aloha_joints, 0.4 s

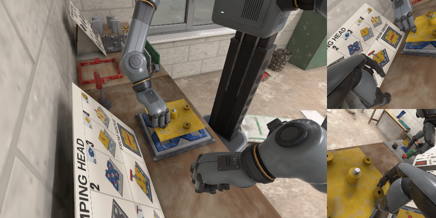R joints 91 19 -134 53 12 39 82, 616 61 860, 0 0 -100, 3 100 0, 13, tips 16 26 124, 25 66 125, 6 44 75, -13 40 66. L joints 70 58 -99 43 -23 53 96, 686 328 914, 0 0 -100, -57 82 0, 24, tips 17 -19 124, 26 -74 125, 6 -44 75, -13 -41 66. Torso joints 687. Camera 907 402 1324, -51 -55 -66, -75 66 2
[1.215, 1.018, -1.727, 0.759, -0.410, 0.919, 1.674, 0.25, 0.017, -0.019, 0.124, 0.026, -0.074, 0.125, 0.006, -0.044, 0.075, -0.013, -0.041, 0.066, 1.590, 0.332, -2.332, 0.920, 0.210, 0.682, 1.431, 0.13, 0.016, 0.026, 0.124, 0.025, 0.066, 0.125, 0.006, 0.044, 0.075, -0.013, 0.040, 0.066, 0.687]

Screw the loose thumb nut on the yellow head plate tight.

[1.214, 1.018, -1.726, 0.756, -0.408, 0.921, 1.671, 0.25, 0.017, -0.019, 0.124, 0.026, -0.074, 0.125, 0.006, -0.044, 0.075, -0.013, -0.041, 0.066, 1.748, 0.423, -2.355, 1.403, 0.378, -0.071, 1.919, 0.00, 0.018, 0.040, 0.120, 0.024, 0.053, 0.121, 0.006, 0.044, 0.070, -0.013, 0.040, 0.062, 0.687]
